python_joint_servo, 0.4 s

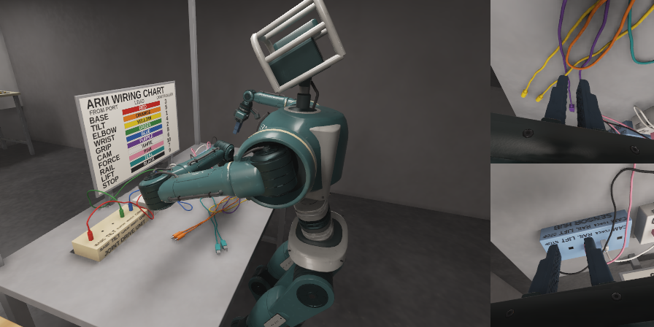R joints 63 88 -57 84 90 -76 -4, 446 -581 193, 34 0 -94, 0 100 0, 30. L joints 71 7 -89 111 64 -68 15, 293 -149 95, 1 -47 -88, 100 0 1, 13. Torso joints 402. Base. Camera -63 753 598, 30 -87 -39, -94 -33 3
right.servo_j([1.104, 1.539, -0.990, 1.468, 1.574, -1.332, -0.078])
right.gripper.move(0.030)
left.servo_j([1.238, 0.116, -1.558, 1.944, 1.120, -1.191, 0.261])
left.gripper.move(0.013)
torso.move(0.402)
base.move(0.000, 0.000, 0.000)

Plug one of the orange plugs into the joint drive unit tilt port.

left.servo_j([1.201, 0.113, -1.582, 1.908, 1.133, -1.127, 0.151])
